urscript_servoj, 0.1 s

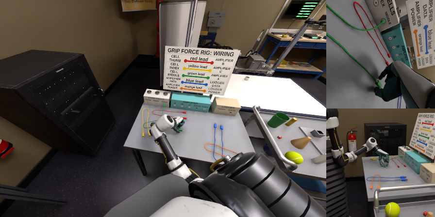R joints 5 0 100 -44 -90 28, 380 -355 16, -32 -34 -88, 72 -69 0, 12, tips 15 28 124, 15 66 125, 6 44 74, -10 40 66, -21 39 60. Torso joints 396. Base. Camera 67 -44 650, 61 -35 -71, -50 -87 0
servoj([0.0861, -0.0068, 1.7439, -0.7652, -1.5713, 0.4966])
rq_move(222)
set_thumb([0.015, 0.028, 0.124])
set_index([0.015, 0.066, 0.125])
set_middle([0.006, 0.044, 0.074])
set_ring([-0.010, 0.040, 0.066])
set_little([-0.021, 0.039, 0.060])
set_torso([0.396])
set_base([0.000, 0.000, 0.0000])

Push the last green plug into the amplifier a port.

servoj([0.0834, -0.0058, 1.7386, -0.7640, -1.5645, 0.5027])
set_middle([0.007, 0.044, 0.073])
set_ring([-0.010, 0.041, 0.066])
set_base([0.000, 0.000, -0.0003])
